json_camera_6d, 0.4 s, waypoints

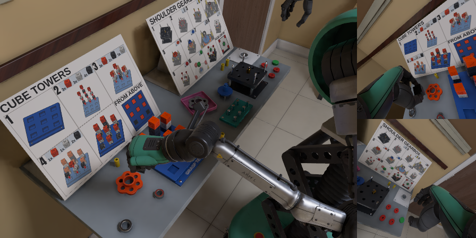R 410 -357 1042, -8 65 75, -74 -54 39, 40, tips 15 19 124, 21 74 125, 4 74 125, -12 75 122, -27 77 109. L -91 109 713, -23 59 77, 95 32 3, 10, tips 15 -29 124, 15 -63 125, 6 -43 67, -10 -40 59, -21 -39 54. Camera 1519, 1 -70 -71
{"right": {"position": [0.410, -0.357, 1.042], "rotation": [-0.665, 0.529, -0.527, -0.743, -0.543, 0.393], "gripper": 0.040, "thumb": [0.015, 0.019, 0.124], "index": [0.021, 0.074, 0.125], "middle": [0.004, 0.074, 0.125], "ring": [-0.012, 0.075, 0.122], "little": [-0.027, 0.077, 0.109]}, "left": {"position": [-0.091, 0.109, 0.713], "rotation": [0.233, -0.737, 0.634, 0.945, 0.325, 0.030], "gripper": 0.010, "thumb": [0.015, -0.029, 0.124], "index": [0.015, -0.063, 0.125], "middle": [0.006, -0.043, 0.067], "ring": [-0.010, -0.040, 0.059], "little": [-0.021, -0.039, 0.054]}}

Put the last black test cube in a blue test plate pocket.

{"right": {"position": [0.410, -0.357, 1.042], "rotation": [-0.665, 0.529, -0.527, -0.743, -0.543, 0.392], "gripper": 0.040, "thumb": [0.015, 0.019, 0.124], "index": [0.021, 0.075, 0.125], "middle": [0.004, 0.074, 0.125], "ring": [-0.012, 0.075, 0.122], "little": [-0.027, 0.077, 0.109]}, "left": {"position": [-0.027, 0.090, 0.770], "rotation": [0.510, -0.623, 0.593, 0.825, 0.549, -0.133], "gripper": 0.000, "thumb": [0.016, -0.043, 0.120], "index": [0.017, -0.050, 0.121], "middle": [0.006, -0.043, 0.063], "ring": [-0.010, -0.041, 0.057], "little": [-0.021, -0.040, 0.052]}}
